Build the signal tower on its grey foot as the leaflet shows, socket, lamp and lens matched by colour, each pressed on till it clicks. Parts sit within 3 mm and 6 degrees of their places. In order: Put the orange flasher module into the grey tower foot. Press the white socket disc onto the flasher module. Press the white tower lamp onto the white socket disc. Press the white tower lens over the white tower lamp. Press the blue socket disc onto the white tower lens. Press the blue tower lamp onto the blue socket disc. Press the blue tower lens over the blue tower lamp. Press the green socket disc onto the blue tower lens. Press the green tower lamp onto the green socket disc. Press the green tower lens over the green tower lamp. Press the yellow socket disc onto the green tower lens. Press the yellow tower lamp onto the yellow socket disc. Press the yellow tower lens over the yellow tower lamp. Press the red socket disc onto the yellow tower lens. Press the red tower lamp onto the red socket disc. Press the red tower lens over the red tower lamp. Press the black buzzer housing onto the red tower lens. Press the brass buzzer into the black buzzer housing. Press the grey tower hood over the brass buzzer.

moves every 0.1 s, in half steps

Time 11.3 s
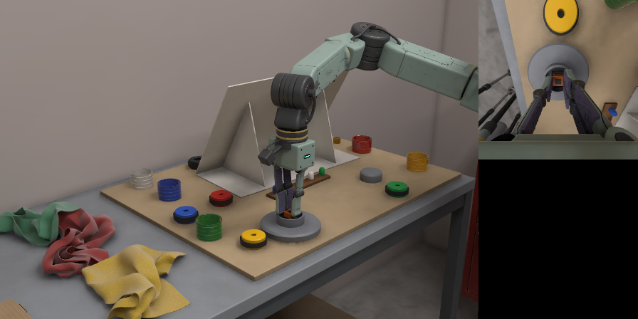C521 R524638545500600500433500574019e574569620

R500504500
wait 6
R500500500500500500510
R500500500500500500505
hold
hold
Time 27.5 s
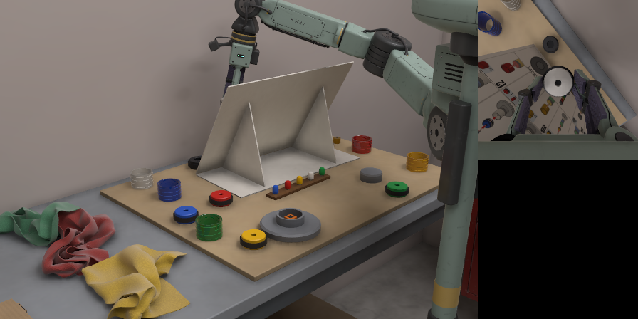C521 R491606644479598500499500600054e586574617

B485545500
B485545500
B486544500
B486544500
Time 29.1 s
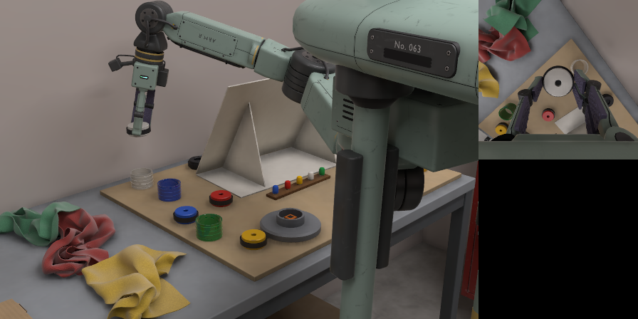C521 R440606590479598500499500600054e534574561

B491529500
B491527500
B492525500
B493522500
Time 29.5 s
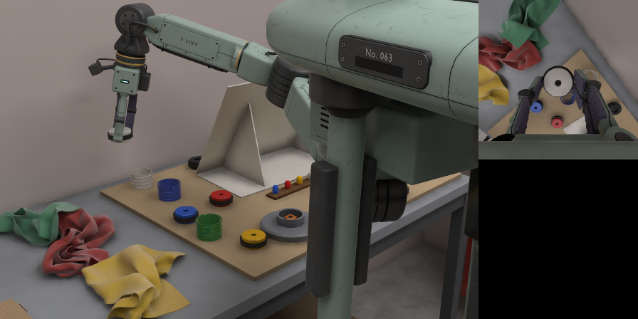C521 R431606580479598500499500600054e525574551

B494519500
B495517500
B495515500
B496512500
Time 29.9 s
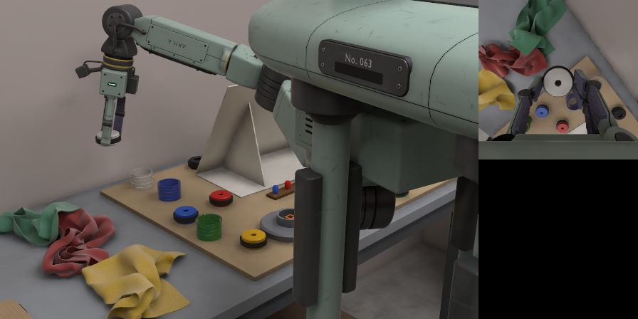C521 R425606574479598500499500600054e519574545

B497509500
B498506500
hold
hold
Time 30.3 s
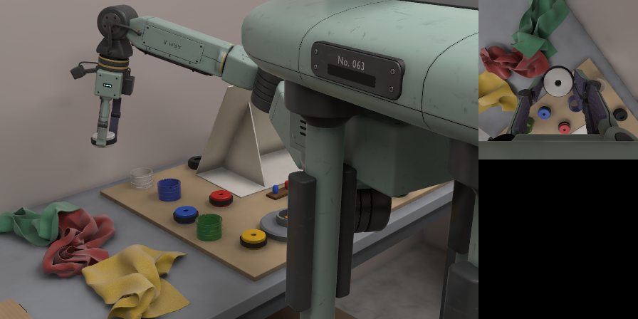C521 R424606572479598500499500600054e517574543

hold
hold
hold
R510494497
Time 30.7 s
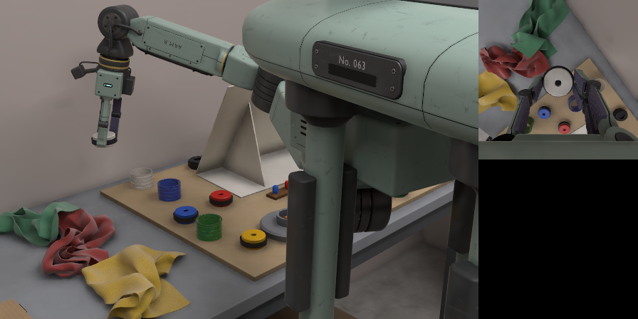C521 R424606572479598500499500600054e518574543

R524490495
R551502491500498500500
R576520483500496500500
R594530480498494499500
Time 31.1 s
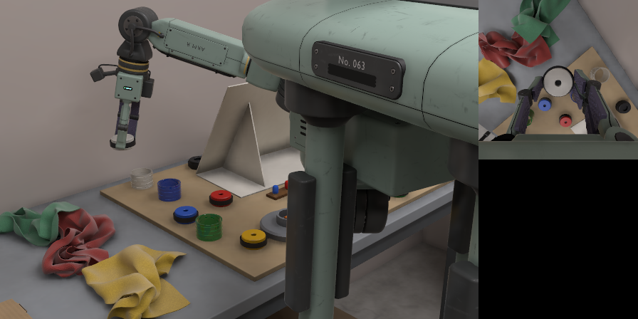C521 R437608570479598501497499600054e530575545

R600532478496494499500
R600536476498494499500
R599536475498494499500
R599534473498494499500
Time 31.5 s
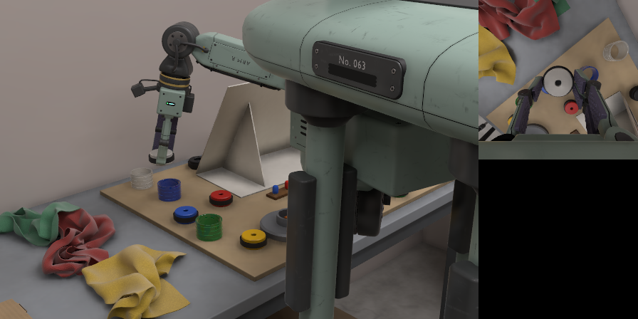C521 R456614565479598500493499600054e553581545

R602534472496492499500
R603532470496492499500
R602532472499494497500
R600532471499494497500
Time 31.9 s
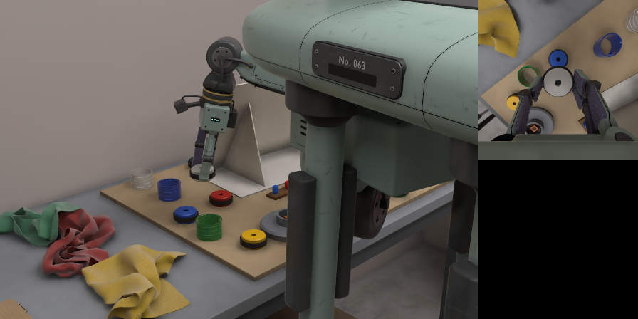C521 R481622559479598498488499599054e575588539

R598532471498492499500e583540454
R601530470498492499500
R601530470498494499500
R599528469498494499500
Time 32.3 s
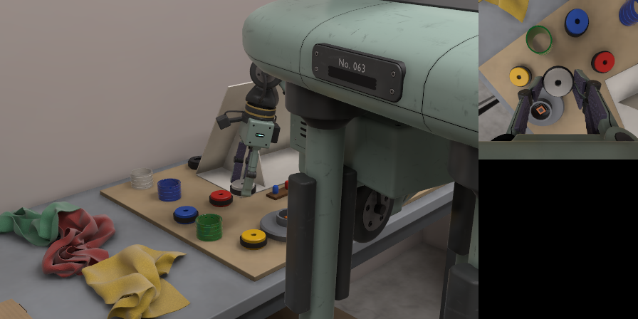C521 R503629552479598497483499599054e594597527

R600528467499494497500
R594526469499494497500e568514422
R580524474e561494423
R557520482498498499500e540492443
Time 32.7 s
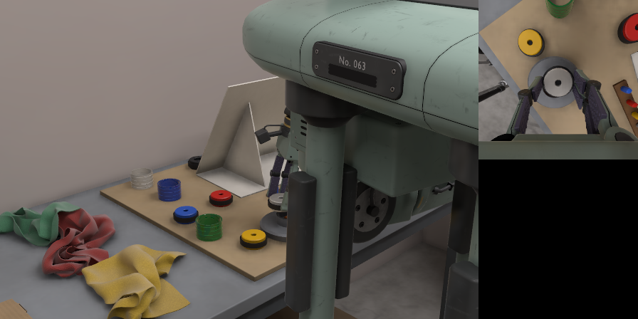C521 R520634547479598496480499598054e610600510

R535514488e523502464
R516506493e508504486
hold
R500500500
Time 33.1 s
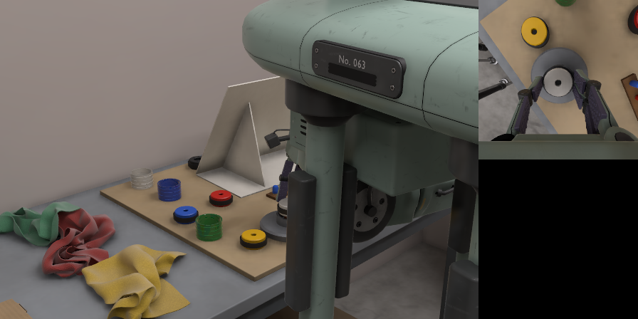C521 R525636545480598496479500598054e613601505

hold
hold
hold
R499500502
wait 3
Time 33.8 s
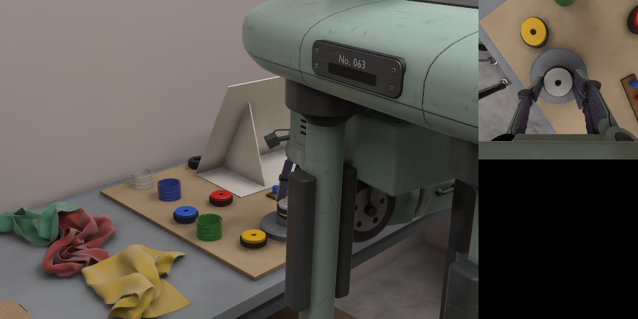C521 R525636545480598496480500598054e613601506

R502506501
R503512503
R501516503
R500516500
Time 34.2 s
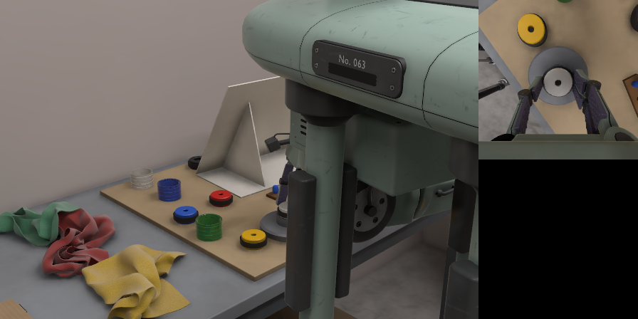C521 R525638546479598496479500598054e613602505

R501516498
R500518500
R500520500
hold
R500508500
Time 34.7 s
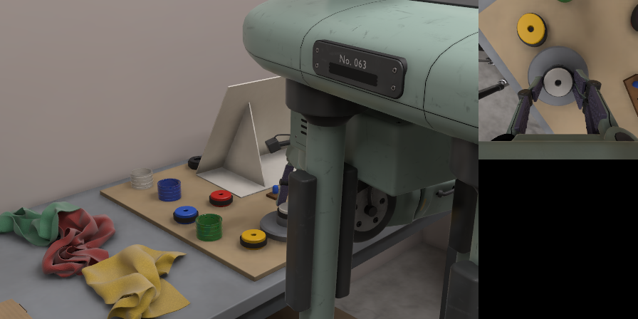C521 R525638546479598496480500598054e613602505

R500498500
hold
R500496500
hold
hold
R500500500500500500500
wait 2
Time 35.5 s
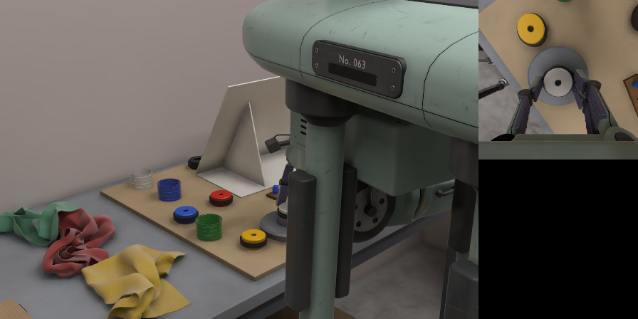C521 R525638546479598496480500598054e613602505

hold
R500500500500500500514
hold
hold
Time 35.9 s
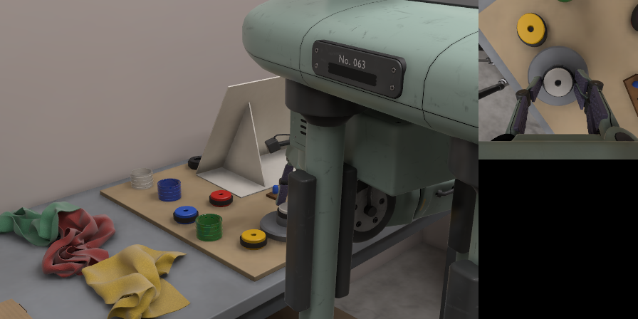C521 R525638546479598496480500598059e613602505

hold
hold
hold
R500492500
R503474503501498498500
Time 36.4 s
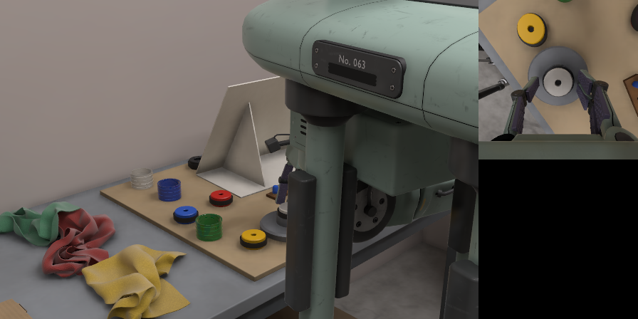C521 R525638546479598496480500598068e613602505

R507464520501498496500
R516468552500500494500
R523484576500500494500
R529498589501500492500
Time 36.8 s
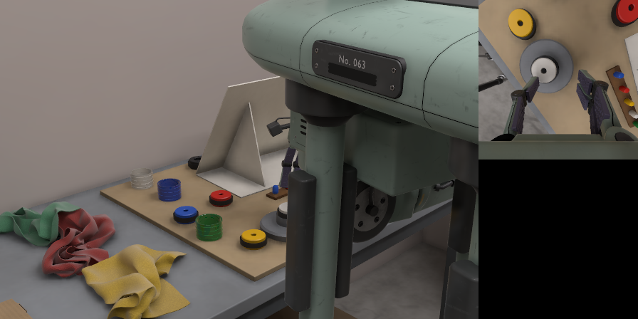C521 R527632553483598496479500598068e611596510

R529506594501500492500
R528512596504500491500
R528514596504500489500
R526512595504500489500
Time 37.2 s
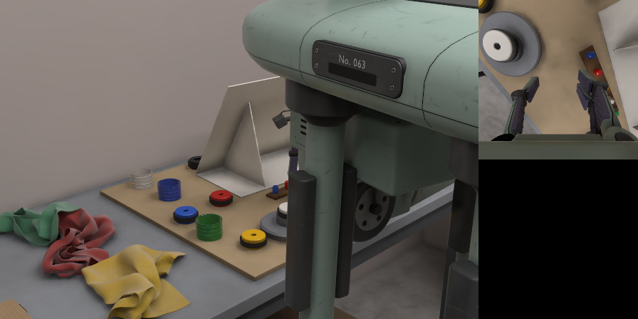C521 R533633574489599497479501598068e604593518

R526512597504500489500
R525512599504500491500
R525512594504500491500
R523510587506502491500
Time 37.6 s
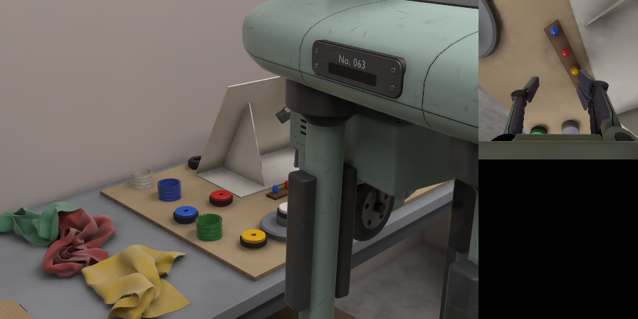C521 R539636597496600498479501598068e594590527

R518508572505500493500
R512506550504500495500
R507504531
R503502514
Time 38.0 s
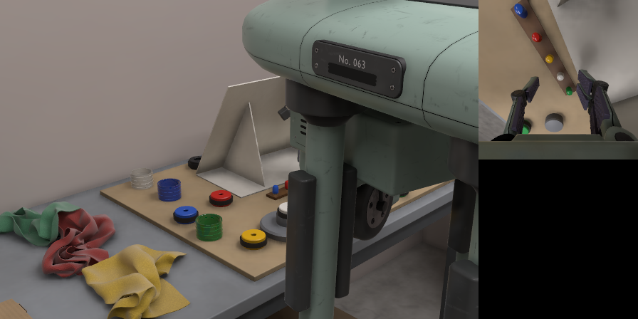C521 R542637609500600499479501598068e587589532

hold
hold
R500510500501500498460
R497522501500500500460
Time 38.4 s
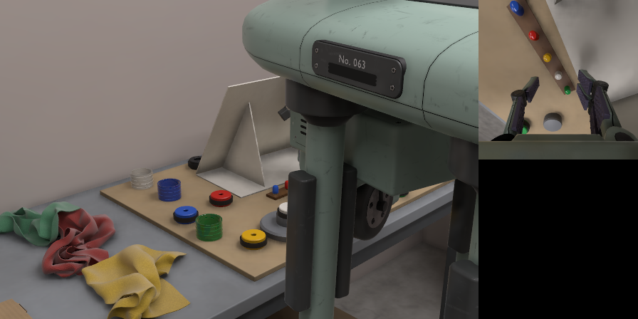C521 R542638609500600500479500598068e587589532

R497530501500500500460
R500532500500500500464
R500524500
R500514500
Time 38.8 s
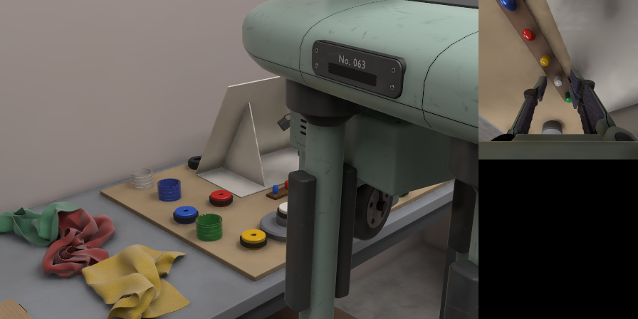C521 R542644609500600500479500598037e587592532

hold
hold
hold
R500500500500500500480
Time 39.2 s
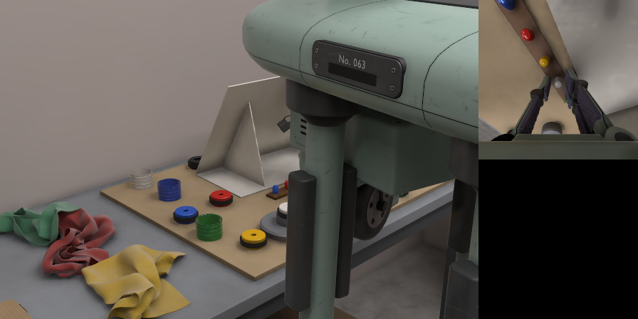C521 R542645609500600500479500598026e588592532

hold
hold
hold
hold
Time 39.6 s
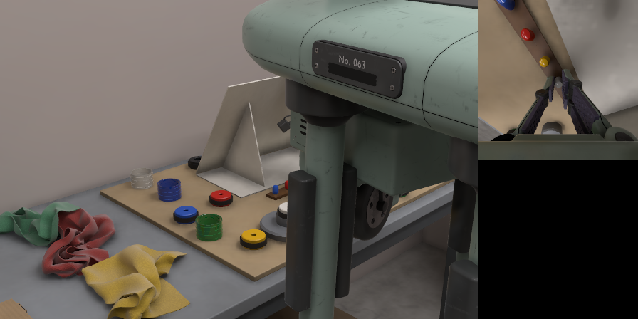C521 R542645609500600500479500598013e588592532

hold
hold
hold
R501490498
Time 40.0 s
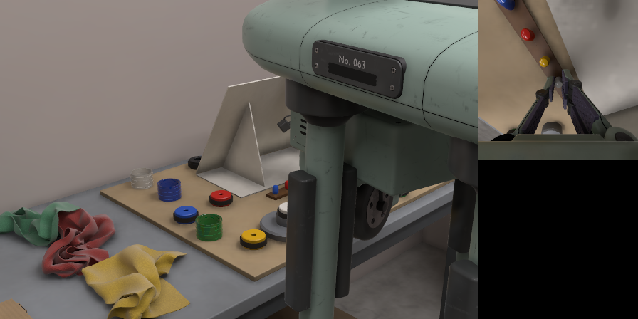C521 R542645609500600500479500598012e588592532

R500470496500502500500
R496452477500510500500
R493444448500520500500
R488450422500528500500e543470463
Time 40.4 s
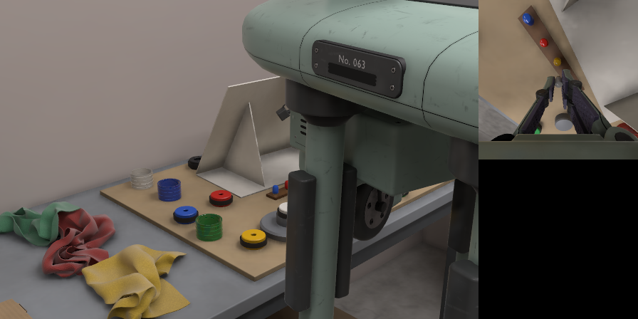C521 R541636604500600501487499599012e591588529

R484460407498532499500e546462456
R480472399497536501500e544468455
R478482399497538501500
R478488400497536501500
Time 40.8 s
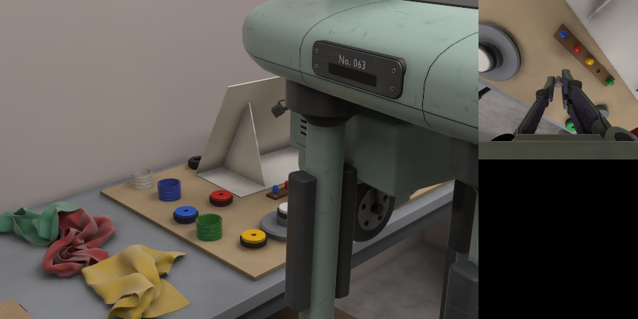C521 R537629580501600501516498599012e601582520

R474490399497538501500
R470494397497538501500
R466498398497536501500
R465502406497532501500
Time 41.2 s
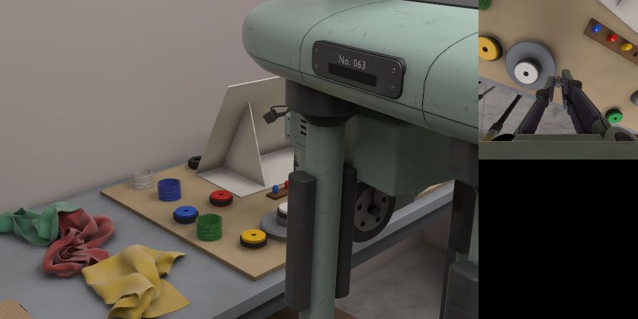C521 R530627558501600501542498591012e607579513

R464508414497528501500
R466512435497520501500
R475512460497512501500
R485510479497506501500
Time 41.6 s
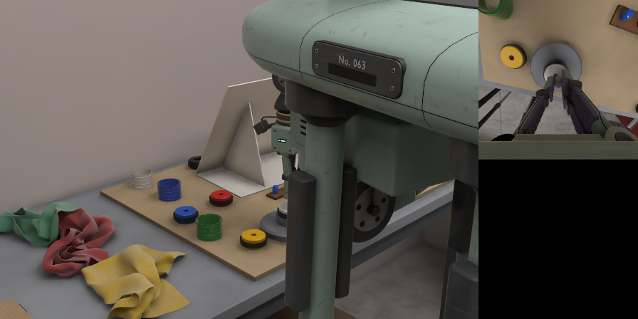C521 R525630546501600501553499585012e607577511

hold
hold
hold
R498504499
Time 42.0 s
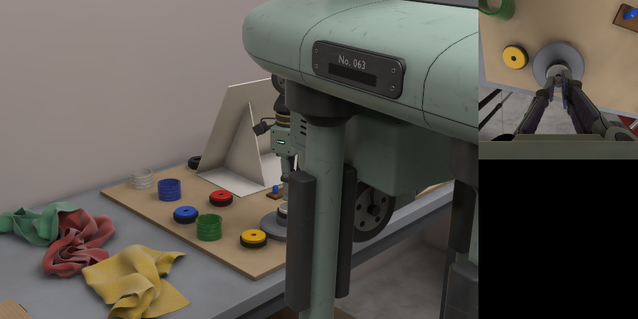C521 R524630545500600500554500584012e607577512

R496506499
R498508499
R500510500
R501514498
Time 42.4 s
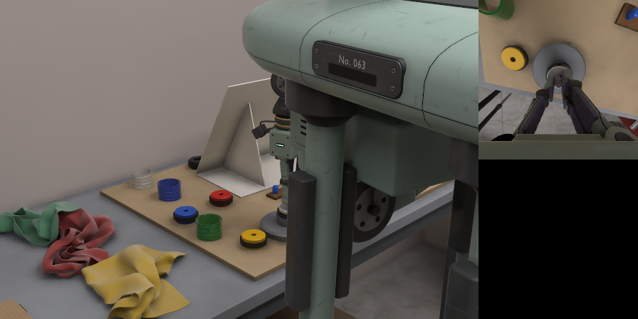C521 R524632545500600500554500584012e607577512

R501518498
R498522499
R498524499
hold
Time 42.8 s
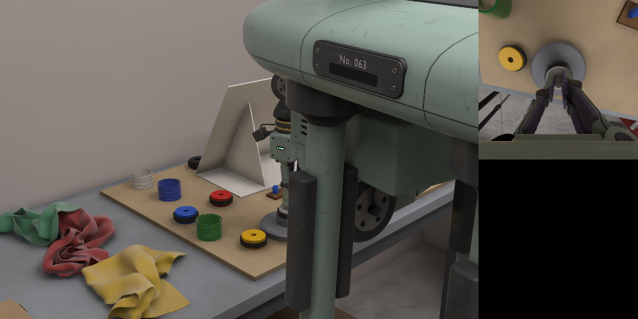C521 R524633545501600500554499584012e607578512

hold
R498506499499500502500
R496498499
R496496499
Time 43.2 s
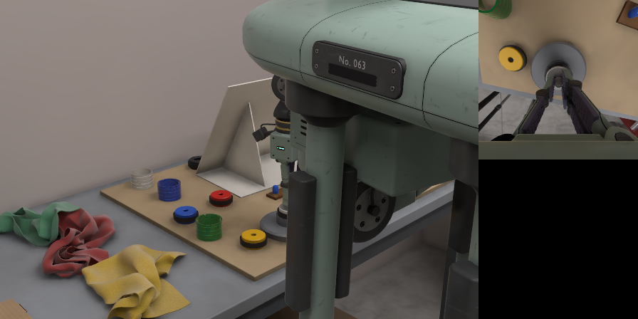C521 R524633545500600500554500584012e607578512

hold
hold
R496498499500500500540
R496500499500500500540
R498500499499500502540
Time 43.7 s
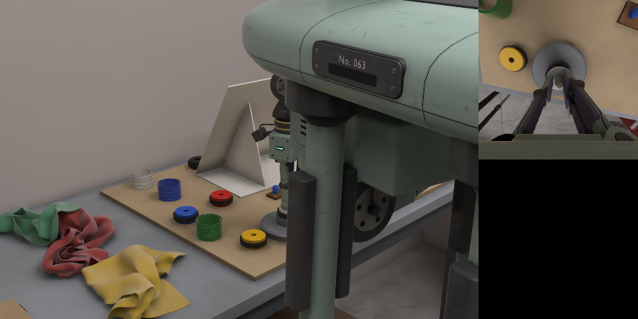C521 R523633545501600500554499584022e607578512

R499496502499500502540
R494484504499500502540
R483474510502500501535
R458480528502500501500
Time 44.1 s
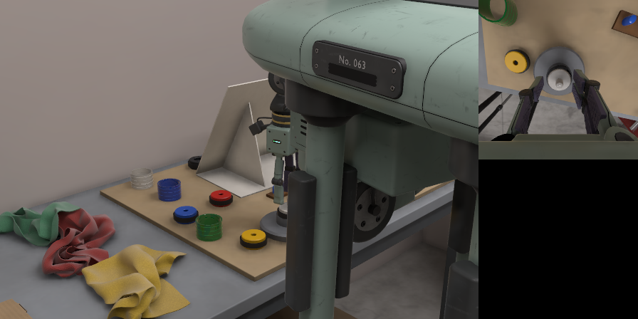C521 R521629547500600501554500584057e606577513

R433490548501500503500
R418498559502500505500
R415502561504500506500
R412504562504500506500
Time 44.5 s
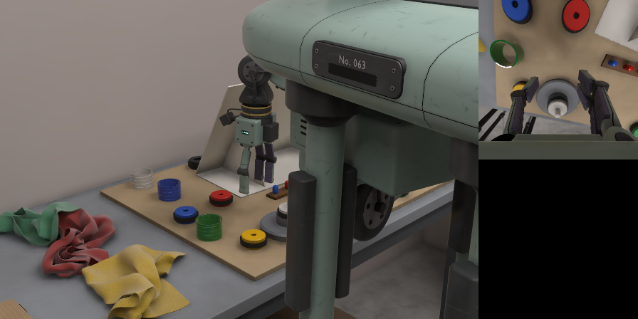C521 R505629558497600501554500584070e592575526

R412508562505500504500
R414508564506500507500
R414508564506500507500
R414508562506500507500
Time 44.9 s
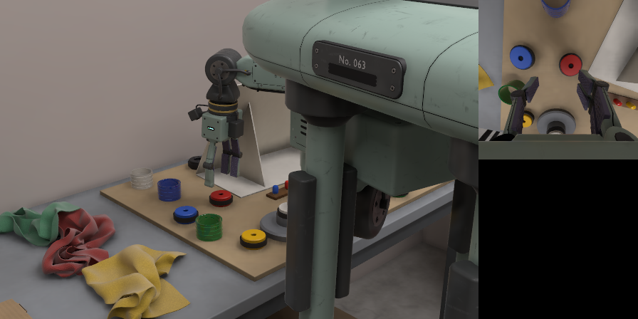C521 R484631573493600504554500584070e575576537

R412508564506500507500
R414508564506500507500
R418510564506500507500
R415508565506502507500
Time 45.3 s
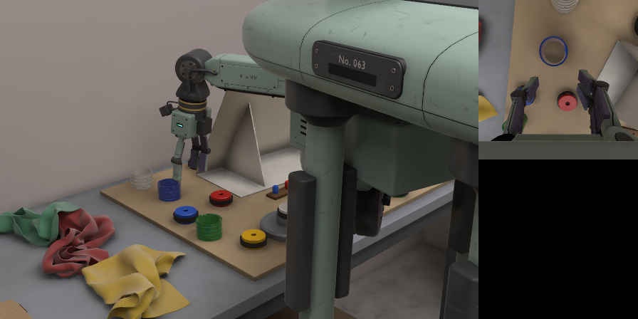C521 R467632585489599506554501584070e556578544

R415508565506502507500
R415510565506500507500
R417508566506500507500
R423508562507500505500
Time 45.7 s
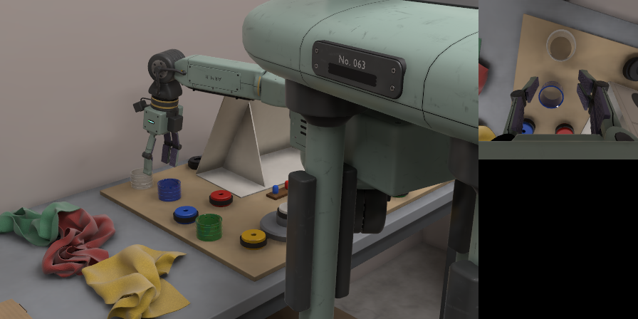C521 R446634600485598509554501584070e535581547

R433506555507500505500
R449506542
R469506528
R486504514
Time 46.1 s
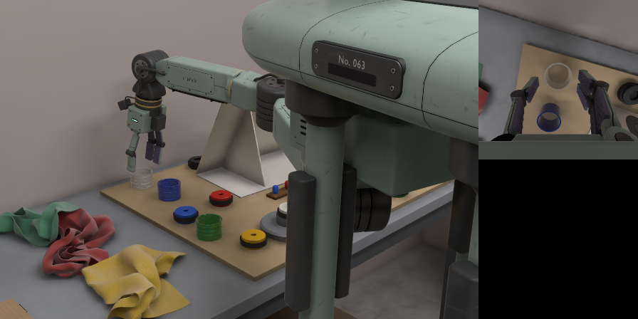C521 R437635608483598511554500584070e518583545

hold
R501500503
hold
R499504502500500500494
